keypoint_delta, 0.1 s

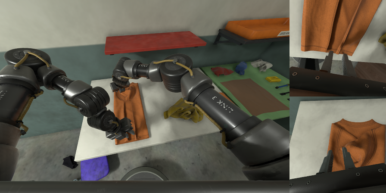R -180 512 515, -29 85 45, 87 3 50, 26. L -78 529 207, 37 92 10, 87 -39 30, 26. Base. Head 0 49. Camera 1394, 0 75 66, 100 0 0

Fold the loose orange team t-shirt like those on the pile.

R519489488514509498529510488 L497489509485510505478506492
